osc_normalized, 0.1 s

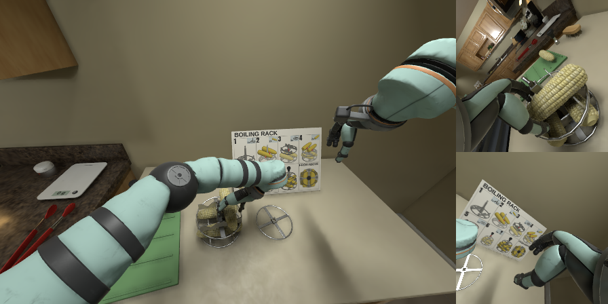R 398 -301 1232, 0 0 -100, 94 -34 0, 52, tips 13 7 104, 18 72 105, 3 71 105. L 416 -49 971, -2 14 -99, 20 -97 -14, 56, tips 13 -6 104, 20 -78 105, 6 -72 105. Base. Camera 117 -10 1449, 80 -7 -59, -8 -100 0

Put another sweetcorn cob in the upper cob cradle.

[0.000, 0.000, 0.000, 0.000, 0.000, 0.000, -0.30, 0.000, 0.000, 0.000, 0.000, 0.000, 0.000, 0.000, 0.000, 0.000, 0.003, -0.007, 0.114, 0.000, 0.000, 0.000, -0.32, 0.000, 0.000, 0.000, 0.000, 0.007, -0.002, 0.000, 0.000, 0.000, 0.000, 0.000, 0.000]
